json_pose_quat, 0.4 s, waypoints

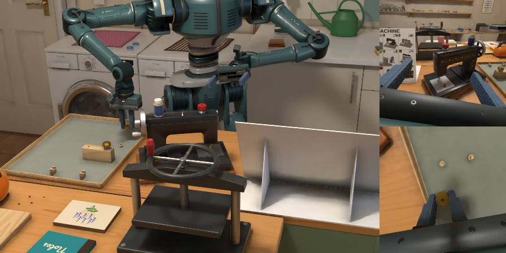R 292 -414 70, 0 0 -100, -57 -82 0, 24. L 413 -74 229, 76 -64 -6, -64 -74 -21, 110. Base. Camera 2088 -742 888, -87 27 -42, 31 95 -3
{"right": {"position": [0.292, -0.414, 0.070], "rotation": [0.002, -0.955, 0.297, 0.000], "gripper": 0.024}, "left": {"position": [0.413, -0.074, 0.229], "rotation": [0.166, 0.653, -0.322, 0.665], "gripper": 0.110}, "base": [0.000, 0.000, 0.000]}

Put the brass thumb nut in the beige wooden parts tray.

{"right": {"position": [0.288, -0.422, 0.038], "rotation": [0.001, -0.955, 0.296, -0.001], "gripper": 0.000}, "left": {"position": [0.414, -0.074, 0.229], "rotation": [0.167, 0.654, -0.321, 0.665]}}
